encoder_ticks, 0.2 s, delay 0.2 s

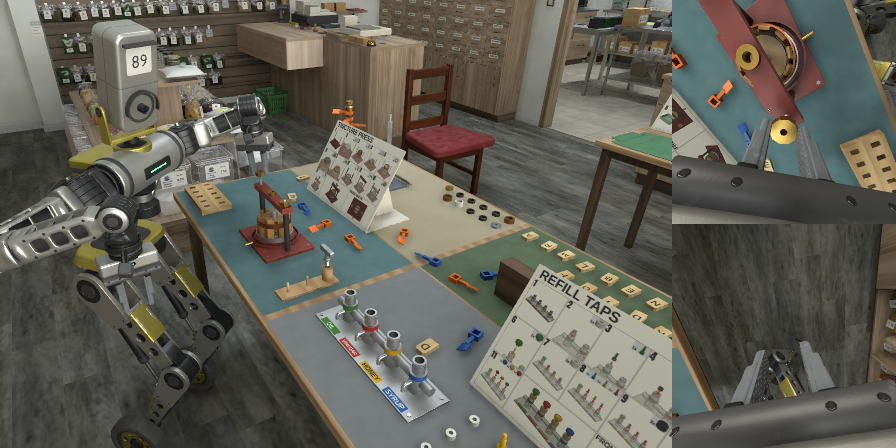R joints 127 90 -109 115 -82 107 -116, 326 -419 182, 0 0 -100, -62 -79 0, 38. L joints 102 69 -73 134 -72 105 161, 306 245 217, 10 1 -100, -99 -5 -10, 29. Torso joints 346. Base. Camera 960 -1083 817, -25 84 -48, 96 29 0
3496,3071,808,3351,1111,3260,727,38,3212,2828,1219,3569,1231,3246,3877,29,346,0,0,2048

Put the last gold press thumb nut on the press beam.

3496,3071,808,3352,1111,3261,727,38,3199,2828,1212,3559,1235,3245,3870,0,346,0,0,2048
